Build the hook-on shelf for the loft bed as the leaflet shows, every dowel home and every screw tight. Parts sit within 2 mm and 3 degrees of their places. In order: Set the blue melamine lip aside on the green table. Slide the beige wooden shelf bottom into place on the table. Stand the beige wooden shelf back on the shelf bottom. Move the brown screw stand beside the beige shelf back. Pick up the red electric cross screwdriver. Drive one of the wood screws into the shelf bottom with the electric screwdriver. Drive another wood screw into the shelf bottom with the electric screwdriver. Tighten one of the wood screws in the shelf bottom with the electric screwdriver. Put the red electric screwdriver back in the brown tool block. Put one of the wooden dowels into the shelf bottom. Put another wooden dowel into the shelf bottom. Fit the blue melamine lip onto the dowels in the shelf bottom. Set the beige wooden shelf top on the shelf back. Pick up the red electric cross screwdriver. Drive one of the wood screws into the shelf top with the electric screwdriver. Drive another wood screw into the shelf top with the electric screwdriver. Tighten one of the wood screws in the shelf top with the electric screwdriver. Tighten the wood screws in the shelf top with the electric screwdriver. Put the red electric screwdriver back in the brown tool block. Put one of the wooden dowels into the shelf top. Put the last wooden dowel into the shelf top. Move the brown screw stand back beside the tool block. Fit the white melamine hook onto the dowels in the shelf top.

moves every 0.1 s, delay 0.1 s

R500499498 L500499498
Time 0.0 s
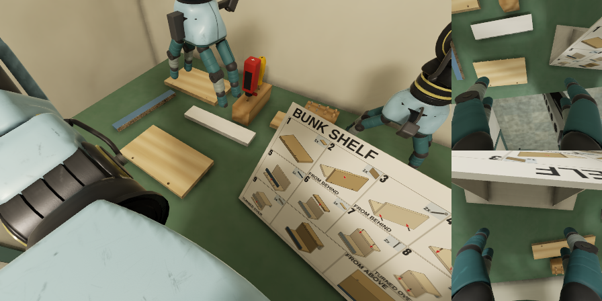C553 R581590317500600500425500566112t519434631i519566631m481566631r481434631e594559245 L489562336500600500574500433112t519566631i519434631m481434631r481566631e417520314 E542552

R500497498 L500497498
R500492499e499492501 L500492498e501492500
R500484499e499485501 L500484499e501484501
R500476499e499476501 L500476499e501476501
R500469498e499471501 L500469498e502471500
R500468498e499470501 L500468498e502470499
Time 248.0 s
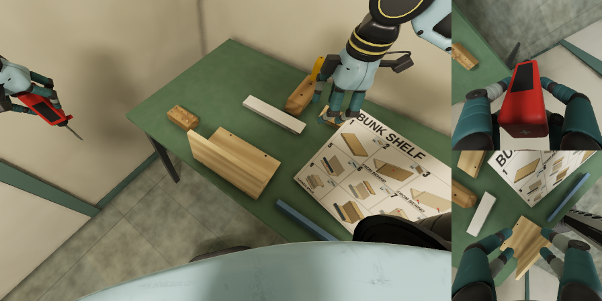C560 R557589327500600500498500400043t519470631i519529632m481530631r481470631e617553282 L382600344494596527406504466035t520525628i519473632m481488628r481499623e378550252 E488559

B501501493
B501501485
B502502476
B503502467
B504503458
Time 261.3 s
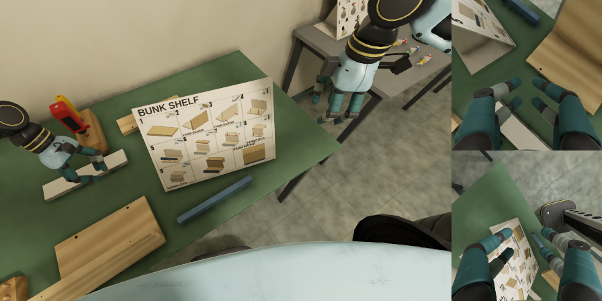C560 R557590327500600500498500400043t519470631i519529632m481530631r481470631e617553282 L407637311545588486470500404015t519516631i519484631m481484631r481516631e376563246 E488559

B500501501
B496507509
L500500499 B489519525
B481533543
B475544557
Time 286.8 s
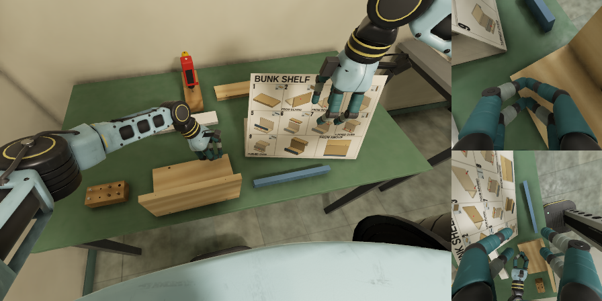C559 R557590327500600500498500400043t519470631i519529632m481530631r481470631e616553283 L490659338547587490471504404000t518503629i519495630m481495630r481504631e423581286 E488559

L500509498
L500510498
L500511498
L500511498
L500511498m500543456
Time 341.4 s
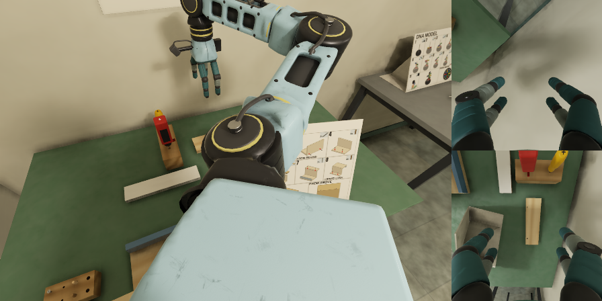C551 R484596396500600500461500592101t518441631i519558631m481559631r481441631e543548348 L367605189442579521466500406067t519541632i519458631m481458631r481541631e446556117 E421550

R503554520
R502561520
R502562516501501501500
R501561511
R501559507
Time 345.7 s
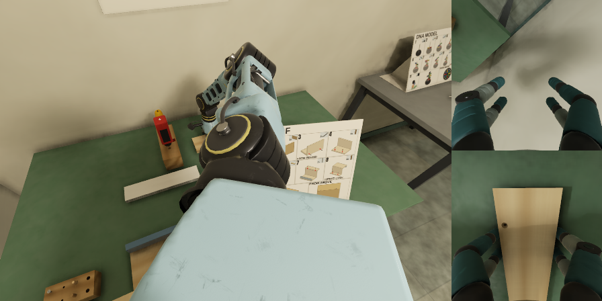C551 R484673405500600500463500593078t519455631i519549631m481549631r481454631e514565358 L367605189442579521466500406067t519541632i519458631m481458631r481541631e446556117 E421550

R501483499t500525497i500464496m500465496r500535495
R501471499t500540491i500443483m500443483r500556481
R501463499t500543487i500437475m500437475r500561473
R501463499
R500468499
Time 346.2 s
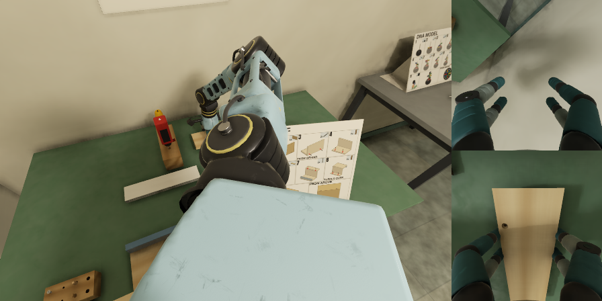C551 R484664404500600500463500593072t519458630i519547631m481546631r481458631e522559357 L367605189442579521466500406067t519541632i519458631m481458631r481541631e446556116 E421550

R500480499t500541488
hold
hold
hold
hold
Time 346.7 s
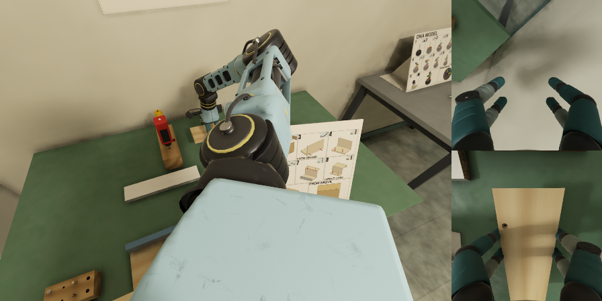C551 R484658404500600500463500593072t519458630i519547631m481546631r481458631e524558356 L367605189442579521466500406067t519541632i519458631m481458631r481541631e446556117 E421550

R501497499
R501490499e506500499 L499501503500498500500
R501478498 L496503510500495501500
R501461498 L493506521500490501500
R502445499e526490491 L489509531500485502500
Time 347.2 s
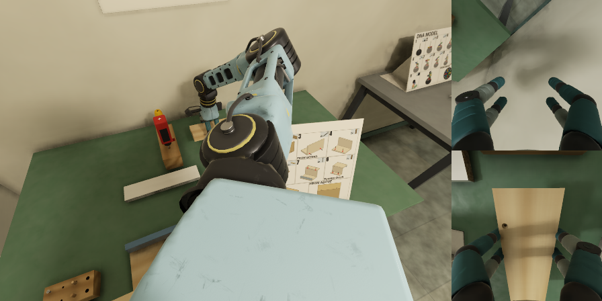C551 R484654404500600500463500593072t519458630i519547631m481546631r481458631e526557356 L366605191441579519469500405067t519541632i519458631m481458631r481541631e444556118 E421550

R501433500 L487511538500482502500
R501428500500498499500 L486511541500480503500
R501427498500494499500 L485511541501480504500
R501428495500489499500 L484511541501480505500e462503555
R501431491500484499500e513494493 L484511537501481505500
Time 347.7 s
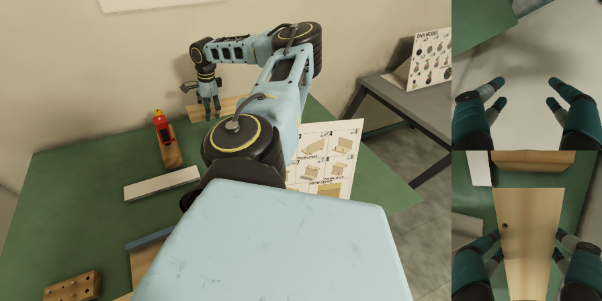C551 R484626404500600501460499591072t519458630i519547631m481546631r481458631e536552352 L360609206436577502495499400067t519541632i519458631m481458631r481541631e428557133 E421550

R501436488500479499500 L487509531501484504500
R502444487499476499500 L492507521501489503500
R503450487499475499500 L496503511
R503457486499475499500 L499501503500498502500
R501464486500475499500
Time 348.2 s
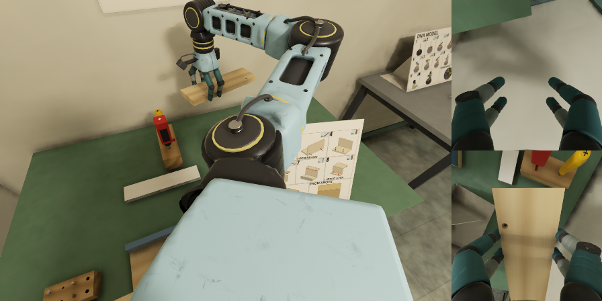C551 R484601399500600500431500572072t519458630i519547631m481546631r481458631e542549348 L355613217433574491514500401067t519541632i519458631m481458631r481541631e419559151 E421550

R498470486500475499500 L501499498
R496476486500475499500 L501499498500500500500
R495481485500475499500
R494486483500475500500
R493490482500475500500
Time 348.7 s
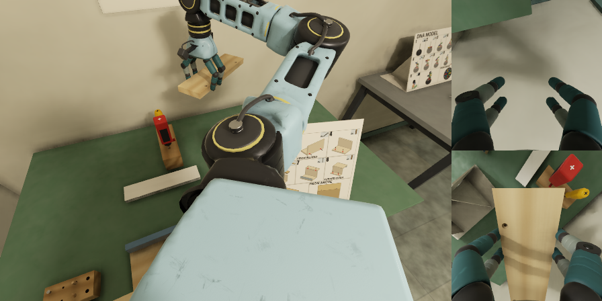C551 R483592394500600500411500546072t519458630i519547631m481546631r481458631e543549347 L355613217433574491514500401067t519541632i519458631m481458631r481541631e419559151 E421550

R492493482501475500500
R491495482501475500500
R491497482501475500500 L501500499
R491498482500475500500
R491498482500476499500e498504502
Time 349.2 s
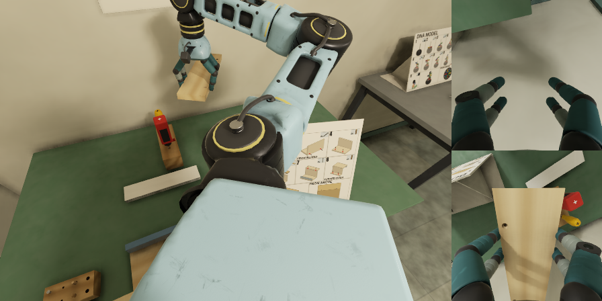C551 R479590387500600501401500511072t519458630i519547631m481546631r481458631e544548347 L355613217433574491514500401067t519541632i519458631m481458631r481541631e419559151 E421550

R491498482501476500500
R490498482501476500500
R490498482501475500500
R490498481500475500500
R490498481500475500500
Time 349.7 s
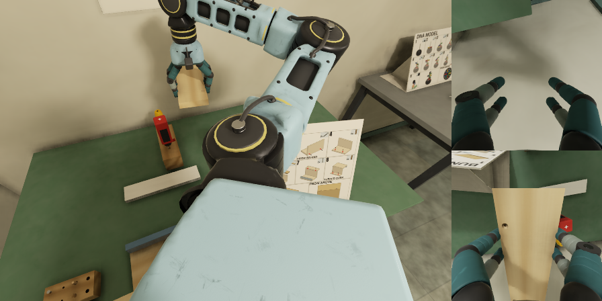C551 R474590380500600501404500471072t519458630i519547631m481546631r481458631e543550348 L355613217433574491514500401067t519541632i519458631m481458631r481541631e419559151 E421550

R490498482500476500500
R490498482501475500500
R490497482501475501500
R492497484501480501500
R496497490500488501500
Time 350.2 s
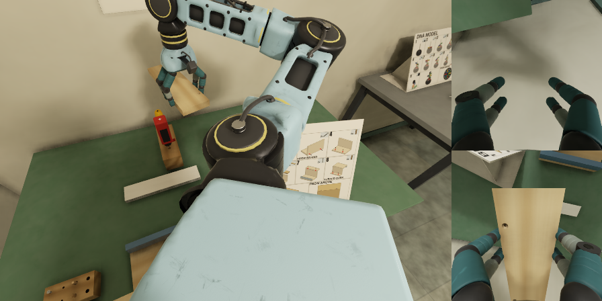C551 R470590373500600502419501442072t519458630i519547631m481546631r481458631e542550348 L355613217433574491514500401067t519541632i519458631m481458631r481541631e419559151 E421550

R499498495
hold
hold
R498498493501492501500
R494498487501484501500
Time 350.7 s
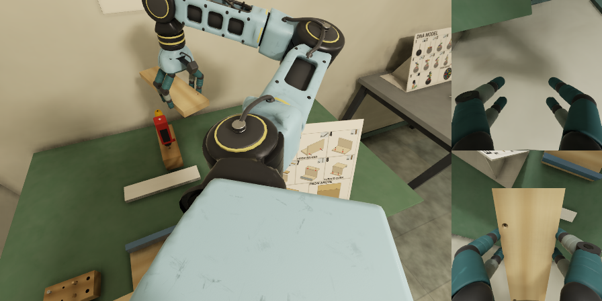C551 R469590372499600501423500436072t519458630i519547631m481546631r481458631e542550349 L355613217433574491514500401067t519541632i519458631m481458631r481541631e419559151 E421550

R491498483501477501500
R490499482501475501500e493505504
R490499482501475501500
R490500481501475501500
R490499479501476501500
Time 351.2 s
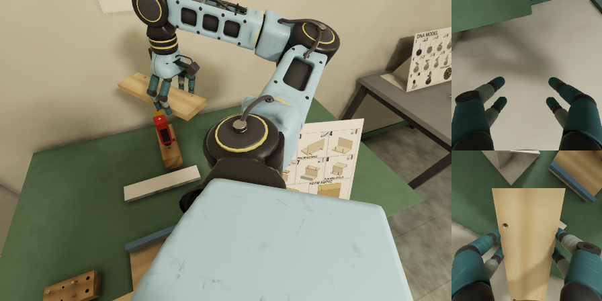C551 R466589366498600501448500415072t519458630i519547631m481546631r481458631e540551350 L355613217433574491514500401067t519541632i519458631m481458631r481541631e419559151 E421550

R490499477500476500500
R490499476500476500500
R489500475500475501500
R488501474500475501500
R488502472500475501500
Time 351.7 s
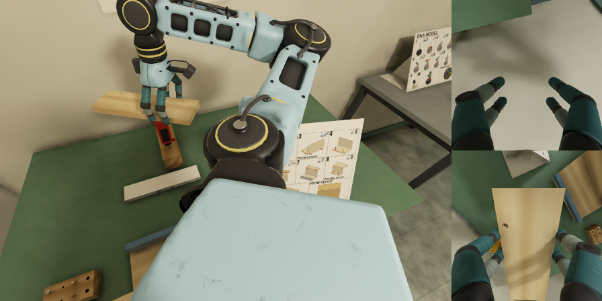C551 R461590357498600501481500402072t519458630i519547631m481546631r481458631e537551351 L355612217433574491514500401067t519541632i519458631m481458631r481541631e419559151 E421550

R488503470500475501500
R487504469500475501500
R487504468500475501500
R487504468500476501500
R487504467500476501500
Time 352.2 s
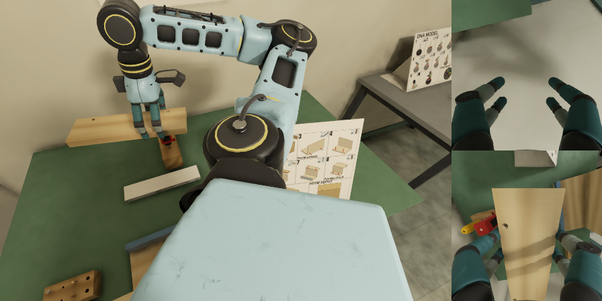C551 R455592345497600500518501402072t519458630i519547631m481546631r481458631e531552354 L355612217433574491514500401067t519541632i519458631m481458631r481541631e419559151 E421550

R487504467500476501500
R487504467499475501500
R487504467499475501500
R487504467499475501500
R487504466500475501500
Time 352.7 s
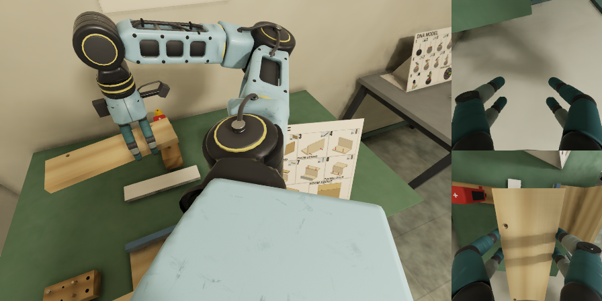C551 R449594332497600499552500414072t519458630i519547631m481546631r481458631e522554357 L355612217433574491514500401067t519541632i519458631m481458631r481541631e419559151 E421550

R487504465500475501500
R487504465499476501500e468504503
R487505466499476501500
R487505467499475501500
R487505466499475501500
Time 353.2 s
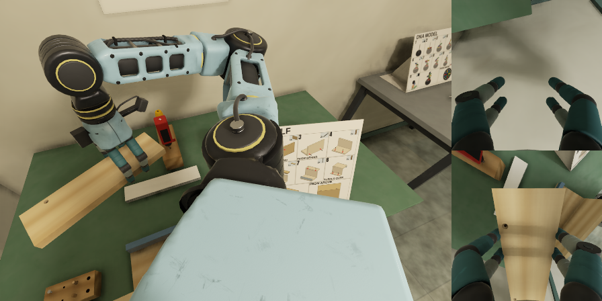C551 R443598318498600498579501438072t519458630i519547631m481546631r481458631e509557359 L355613217433574491514500401067t519541632i519458631m481458631r481541631e419559151 E421550

R486505466499475501500e462506497
R486504466499475501500
R486503467499476501500
R489503471499479501500
R491503476499483500500
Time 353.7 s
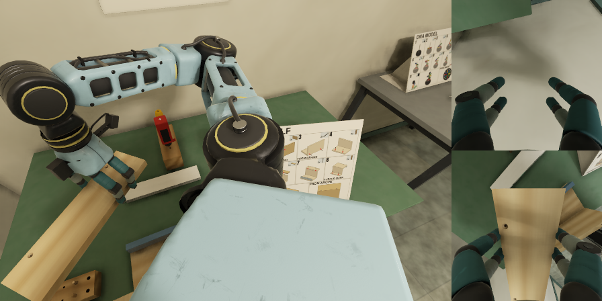C551 R437600304498600497595501470072t519458630i519547631m481546631r481458631e494560357 L356613217433574491514500401067t519541632i519458631m481458631r481541631e419559151 E421550

R495502485
hold
R501499498499499501500
hold
hold
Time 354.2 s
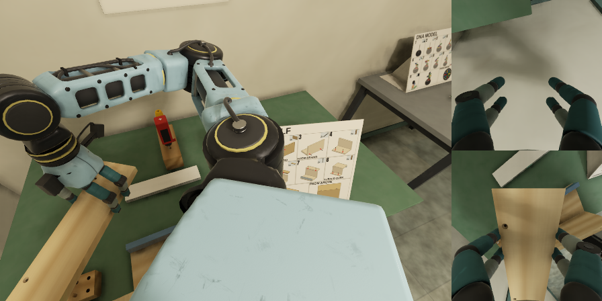C551 R435601300499600496598500482072t519458630i519547631m481546631r481458631e487561356 L356613217433574491514500401067t519541632i519458631m481458631r481541631e419559151 E421550

hold
B500500498
R501499499499500500500 B499500493
B498501484
B497502475
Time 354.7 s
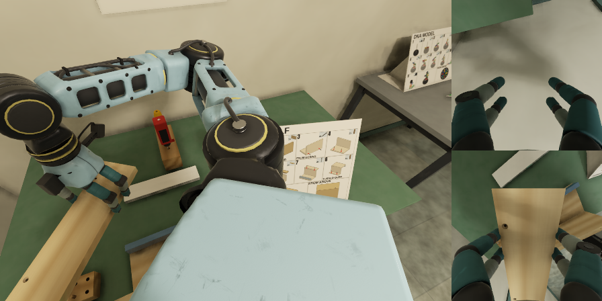C551 R435601300499600496598501482072t519458630i519547631m481546631r481458631e487561356 L356613217433574491514500401067t519541632i519458631m481458631r481541631e420559151 E421550

R502498499 B497502467
B496503459
B495503451
B494504443
B493504437
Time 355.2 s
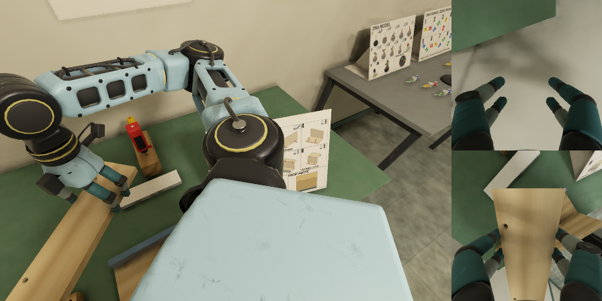C551 R435601300499600496598500482072t519458630i519547631m481546631r481458631e485561356 L356613217433574491514500401067t519541632i519458631m481458631r481541631e421559150 E421550

B493505431
B492505426
B492506421
B491506417
B492506414
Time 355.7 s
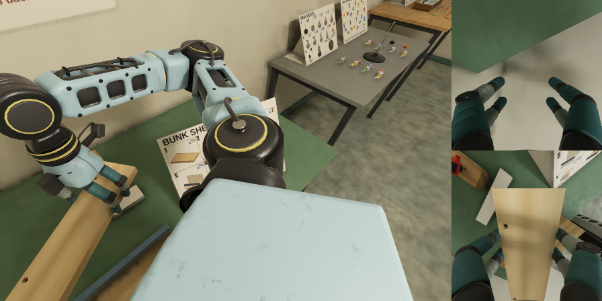C551 R435601300499600496598501482072t519458630i519547631m481546631r481458631e483561355 L356613217433574491514500401067t519541632i519458631m481458631r481541631e421559149 E421550

B491506413
B491506412
B491506412
B491506412
B491506414
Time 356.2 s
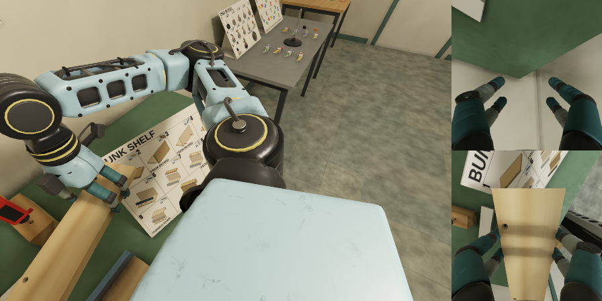C551 R435601300499600495598501482072t519458630i519547631m481546631r481458631e488561356 L356613217433574491514500401067t519541632i519458631m481458631r481541631e419559151 E421550

B491506417
B492506420
B492506424
B493505429
B493504436
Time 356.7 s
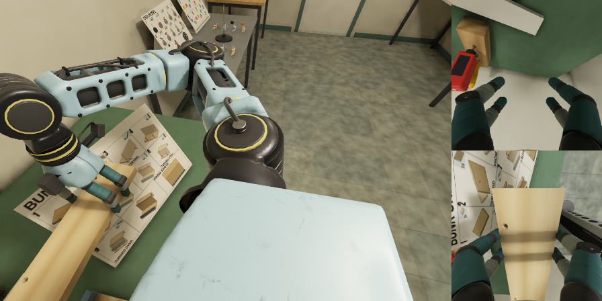C551 R435601300499600495598501482072t519458630i519547631m481546631r481458631e484561355 L356613217433574491514500401067t519541632i519458631m481458631r481541631e421559149 E421550

B494504442
B495504449
B496503456
B496502464
B497502473
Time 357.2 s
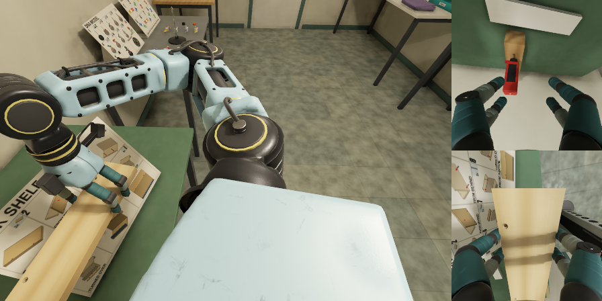C551 R435601300499600496598501482072t519458630i519547631m481546631r481458631e485561356 L355613217433574491514500401067t519541632i519458631m481458631r481541631e420559150 E421550

B498501481
B499500490
hold
hold
hold
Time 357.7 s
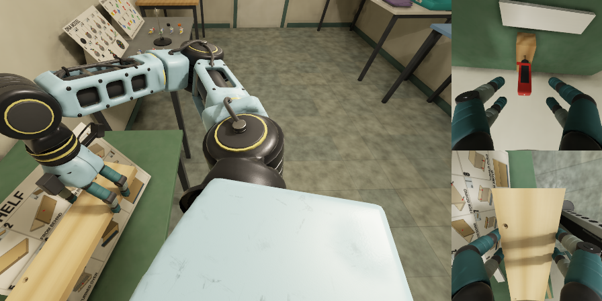C551 R435601300499600496598501482072t519458630i519547631m481546631r481458631e487561356 L355613217433574491514500401067t519541632i519458631m481458631r481541631e419559151 E421550

hold
hold
hold
E507500
E524501
E551503
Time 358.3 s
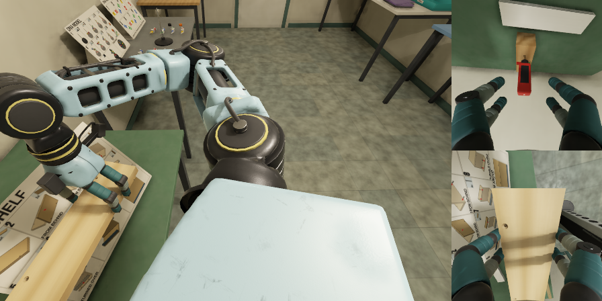C551 R436601300499600496598501481072t519458630i519547631m481546631r481458631e489561356 L355613219433574491513500401067t519541632i519458631m481458631r481541631e418559152 E422550

E581505
E611507
E636508
E656509
E669510
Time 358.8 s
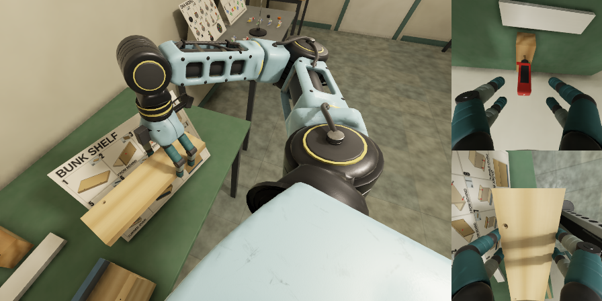C553 R483600324496600497572501431072t519458630i519547631m481546631r481458631e558560342 L371613299439574529457500410067t519541632i519458631m481458631r481541631e388558209 E454552

E675510
E674510
E666510
E651509
E629508
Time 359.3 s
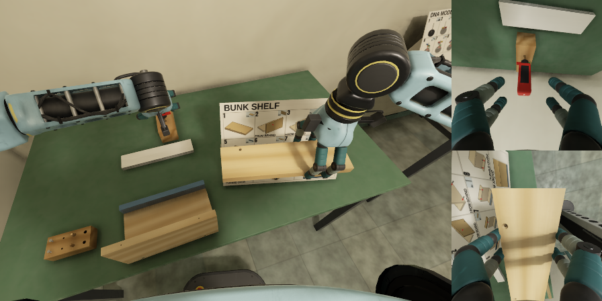C556 R560599304495600501493501400072t519458630i519547631m481546631r481458631e622559258 L469612374483574566403500476067t519541632i519458631m481458631r481541631e411558303 E505555

E602506
E570504
hold
hold
hold
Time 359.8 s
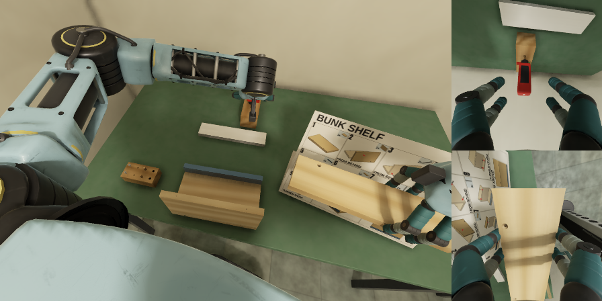C557 R582599277496600502457501410072t519458630i519547631m481546631r481458631e623559212 L523611375508574567401500512067t519541632i519458631m481458631r481541631e443557331 E526556

hold
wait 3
L500502504
L501505510
L502509518
L503512523
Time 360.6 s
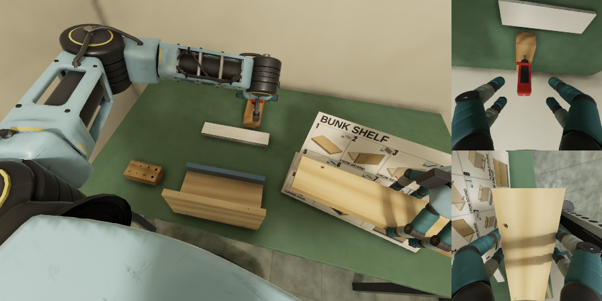C557 R582599276496600503456501410072t519458630i519547631m481546631r481458631e622559211 L524612377509574567401500513067t519541632i519458631m481458631r481541631e444558332 E527556

L504514526
L504515527
Rt500541489r500558473 L505515526
L506515526
L505515525
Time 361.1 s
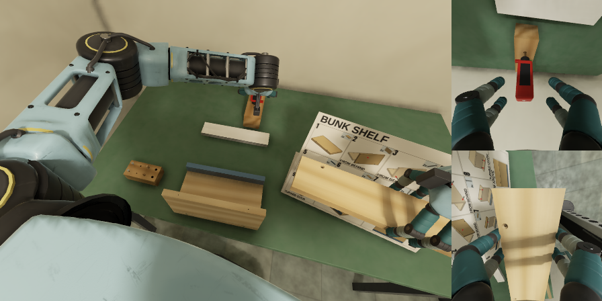C557 R582599276496600503456501410072t519458630i519547631m481546631r481458631e622559211 L526618387509574567401500513067t519541632i519458631m481458631r481541631e449561331 E527556

L504514525
L502514523
L502513521
L501512518
L501512515
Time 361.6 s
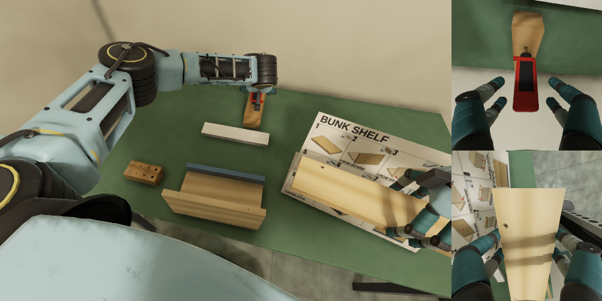C557 R582599276496600503456501410072t519458630i519547631m481546631r481458631e622559211 L529624398509574567401500513067t519541632i519458631m481458631r481541631e455565331 E527556

L500510512
L499508508
L499504504
L499501501
hold
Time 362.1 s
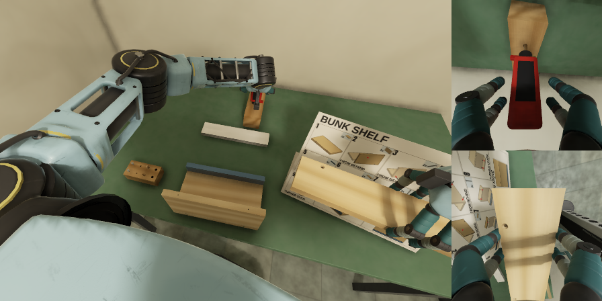C557 R582599276496600503456501410072t519458630i519547631m481546631r481458631e622559211 L529628403509574567401500513067t519541632i519458631m481458631r481541631e459567330 E527556

hold
hold
L499500500
hold
hold
L499499499
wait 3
Lt500496500i500504500m500504500r500496500
hold
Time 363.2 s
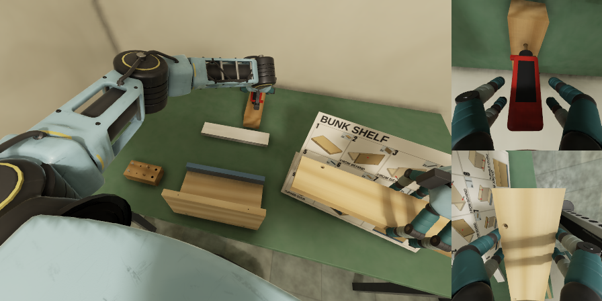C557 R582599276496600502456501410072t519458630i519547631m481546631r481458631e622559211 L529629403509574567401500513067t519541632i519458631m481458631r481541631e460568330 E527556

Lt500496500i500504500m500504500r500496500
Lt500495500i500504500m500505500r500495500
Li500505500m500505500r500495500
Lt500495500i500505500m500505500r500495500
Lt500495500i500505500m500505500r500495500
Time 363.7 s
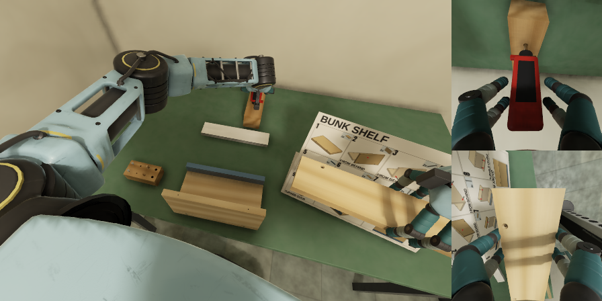C557 R582599276496600502456501410072t519458630i519547631m481546631r481458631e622559211 L529629403509574567401500513054t519534632i519464631m481465631r481535631e460568330 E527556

Lt500495500i500505500m500505500r500495500
Lt500494500i500505500m500505500r500495500
Lt500494500i500506500m500506500r500494500
Lt500494500i500506500m500500499r500494500
Lt500499499i500506499r500494499
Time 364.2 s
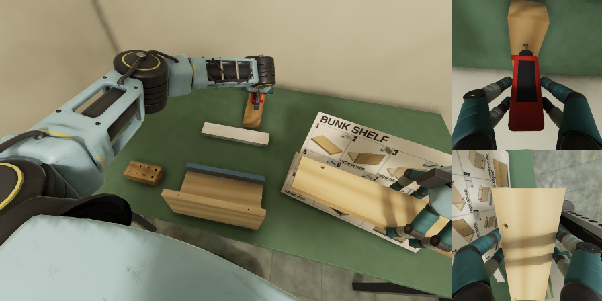C557 R582599276496600502456501410072t519458630i519547631m481546631r481458631e622559211 L529629403509574567401500513040t519527632i519471632m481470632r481528632e460568330 E527556

Li500501499r500497499
Lt500484494i500524492m500525493r500478492
Lt500469487i500544478m500544480r500459479
Lt500461479i500554462m500554464r500449463
hold
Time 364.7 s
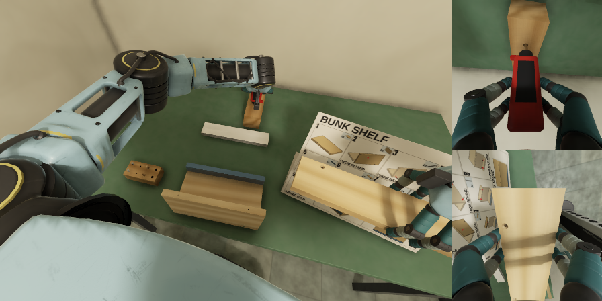C557 R582599276496600502456501410072t519458630i519547631m481546631r481458631e622559211 L529629403509574567401500513035t519524630i519473631m481472631r481523631e460568329 E527556

hold
Lt500463480
hold
L498498498
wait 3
L499491497
L499485497e499491501
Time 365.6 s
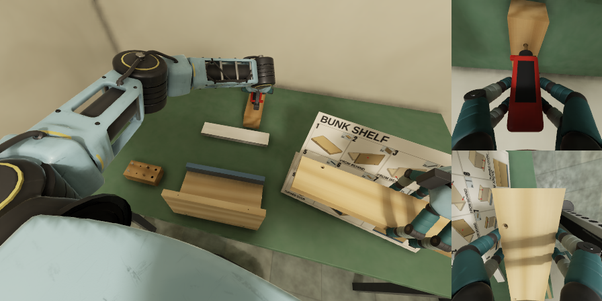C557 R582599276496600502456500410072t519458630i519547631m481546631r481458631e622559210 L529629403509574567401500513035t519524630i519473631m481472631r481523631e459567329 E527556

L499476498
L498472498
L498467498
L498466498
L499464498
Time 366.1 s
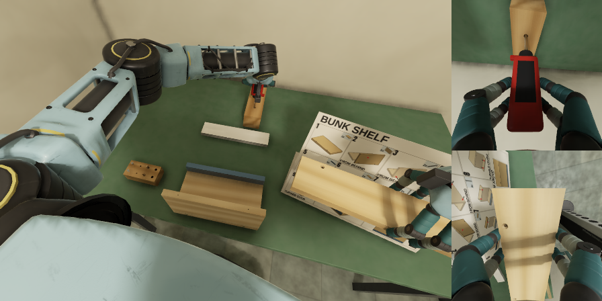C557 R582599276496600502456501410072t519458630i519547631m481546631r481458631e622559210 L529619403509573567401500513035t519524630i519473631m481472631r481523631e457563330 E527556

L499464499
L499466499
L498471500
L498481499
hold
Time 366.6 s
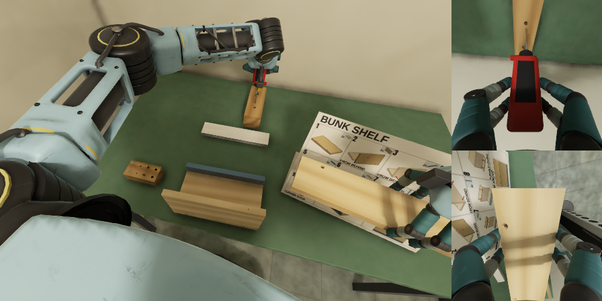C557 R582599276496600502456501410072t519458630i519547631m481546631r481458631e622559211 L529606403509574567401500513035t519524630i519473631m481472631r481523631e456557331 E527556

hold
hold
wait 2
R492504504500501501500 L494493489500502500500t500464481e490494501
R485509510501502501500 L489488481500505500500
R475517518501504501500 L486488479498511501500
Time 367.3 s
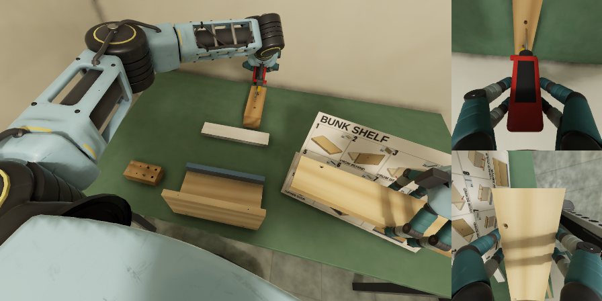C557 R581600277496600502456500410072t519458630i519547631m481546631r481458631e622559211 L528604402510574567401500514035t519524630i519473631m481472631r481523631e455557331 E527556

R468523523501505501500 L485492485497517502500
R463527527501506501500 L486496492496521502500
R461530530501506501500 L487498496495523502500
R461530531501506501500 L486499496496524502500
R461529530501505502500 L484499495496524501500
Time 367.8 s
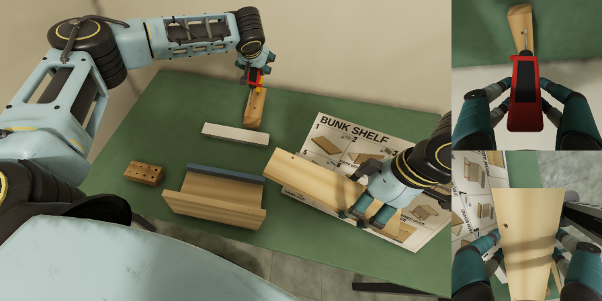C557 R569611288495600503449500414072t519458630i519547631m481546631r481458631e620565226 L524602397524577559408499539035t519524630i519473631m481472631r481523631e442555331 E527556

R466525525501504502500 L482499495497524501500
R473520519502504501500 L479499495498524500500
R484512511 L476499494499524500500
R493506505 L474499493500524499500
R498501500501500501500 L471499492501524498500
